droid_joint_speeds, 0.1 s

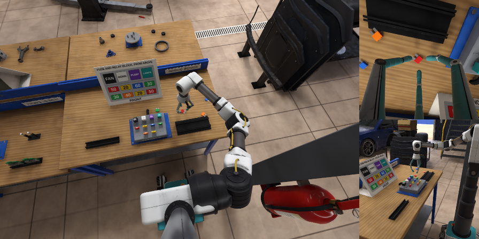R joints 53 30 -53 76 -125 96 142, 588 -138 63, 1 1 -100, 30 95 1, 46, tips 0 -29 200, 25 15 200, -25 15 199. Torso joints 495. Base. Camera 37 -18 1137, 40 -7 -91, -18 -98 0

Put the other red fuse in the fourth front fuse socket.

[-0.06, -0.03, 0.01, -0.11, -0.06, -0.07, 0.21, 0.74, 0.000, 0.000, 0.000, 0.000, 0.000, 0.000, 0.000, 0.000, 0.000, 0.000, 0.000, 0.000, 0.00]
